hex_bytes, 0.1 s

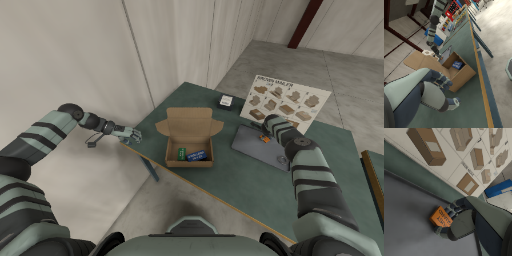R 476 681 484, 2 100 -1, 86 -1 51, 35, tips 14 16 104, 18 64 105, 3 64 105, -11 63 102. L -285 533 351, 21 98 1, -97 21 -9, 30, tips 13 -18 104, 18 -61 105, 4 -60 105, -11 -61 102. Base. Head 0 50. Camera 1558, 0 77 64, 100 0 0

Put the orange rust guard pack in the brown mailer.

8008007C0800800800BF78008008008008008008008008008008008008008008008008008009ED800800800800800800800800800800800800800800800800800
